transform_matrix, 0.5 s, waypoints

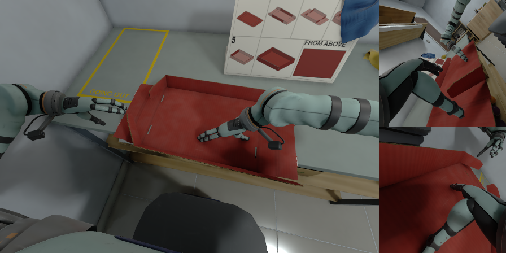R 397 -38 775, 0 -2 -100, -16 99 -2, 81, tips 11 -32 89, 22 118 85, 13 126 87. L 368 309 877, 17 -47 -87, -29 82 -50, 81, tips 13 11 103, 18 -90 104, 3 -89 106. Base. Head 12 48. Camera 198 18 1236, 44 14 -89, 20 -98 -5
right matrix: -0.987 -0.158 0.003 0.397 -0.158 0.987 -0.018 -0.038 0.000 -0.018 -1.000 0.775; gripper: 0.081; thumb: 0.011 -0.032 0.089; index: 0.022 0.118 0.085; middle: 0.013 0.126 0.087
left matrix: -0.942 -0.290 0.166 0.368 -0.335 0.817 -0.470 0.309 0.001 -0.498 -0.867 0.877; gripper: 0.081; thumb: 0.013 0.011 0.103; index: 0.018 -0.090 0.104; middle: 0.003 -0.089 0.106
base: 0.000 0.000 0.000
head: 0.207 0.838

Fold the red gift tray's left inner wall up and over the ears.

right matrix: -0.986 -0.166 0.002 0.395 -0.166 0.986 -0.015 -0.039 0.001 -0.015 -1.000 0.773; gripper: 0.080; thumb: 0.012 -0.031 0.089; index: 0.022 0.119 0.083; middle: -0.006 0.119 0.095
left matrix: -0.942 -0.291 0.166 0.367 -0.335 0.817 -0.470 0.308 0.001 -0.498 -0.867 0.877; index: 0.018 -0.090 0.103; middle: 0.003 -0.090 0.105
base: -0.001 0.000 0.000
head: 0.204 0.838
